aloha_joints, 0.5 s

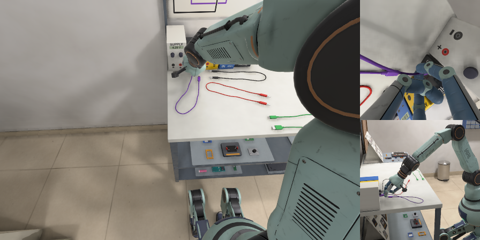R joints -16 11 99 -39 22 47, 617 116 36, 64 -2 -77, 77 -2 64, 12, tips 0 28 101, 5 -3 142, -8 2 144. Torso joints 79. Base. Camera 75 205 451, 55 -4 -84, -7 -100 0
[-0.272, 0.199, 1.734, -0.674, 0.381, 0.823, 0.08, 0.000, 0.028, 0.101, 0.005, -0.003, 0.142, -0.008, 0.002, 0.144, 0.079, 0.000, 0.000, 0.000]

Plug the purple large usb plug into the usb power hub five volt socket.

[-0.272, 0.196, 1.737, -0.674, 0.381, 0.824, 0.19, 0.000, 0.028, 0.101, 0.017, 0.007, 0.145, -0.018, 0.008, 0.145, 0.079, 0.000, 0.000, 0.000]
